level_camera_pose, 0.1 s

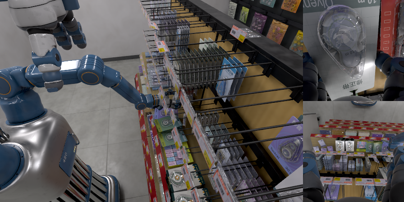R -158 127 259, 0 100 0, -15 0 99, 115, tips 0 -72 116, 15 70 117, -15 70 117. L 126 622 687, 96 14 26, -25 -6 97, 49, tips 0 38 115, 15 -36 116, -15 -33 115. Camera 783, -2 68 73, 100 3 0
R460532315500600500485500599115t500500500i500500500m500500500 L531656422596514526475494597049t500500500i500500500m500500500

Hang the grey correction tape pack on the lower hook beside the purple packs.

R461532315 L532656422596514526475494597049t500501500m500499500
